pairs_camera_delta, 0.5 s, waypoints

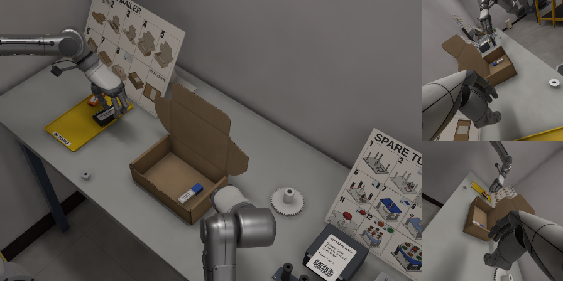R 39 184 1201, 10 43 90, -48 -77 43, 36, tips 14 25 134, 26 76 135, 7 77 135, -11 44 71. L -297 -93 1490, 3 66 75, -86 -36 35, 29, tips 15 -28 134, 26 -73 136, 6 -73 135, -11 -44 71. Base. Camera 1202, 0 -65 -76

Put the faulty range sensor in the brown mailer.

R: position x=+0 y=+0 z=+0 rotation rx=-0.1 ry=+0.0 rz=+0.0 thumb thumb_x=+0 thumb_y=+0 thumb_z=+0 index index_x=+0 index_y=+0 index_z=+0 middle middle_x=+0 middle_y=+0 middle_z=+0 ring ring_x=+0 ring_y=+0 ring_z=+0 | L: position x=-96 y=-109 z=+107 rotation rx=+0.1 ry=-4.1 rz=-4.1 grip=+1 thumb thumb_x=+0 thumb_y=+0 thumb_z=+0 index index_x=+0 index_y=+0 index_z=+0 ring ring_x=+0 ring_y=+0 ring_z=+0 | base forward=+0 left=+0 turn_left=+0.0
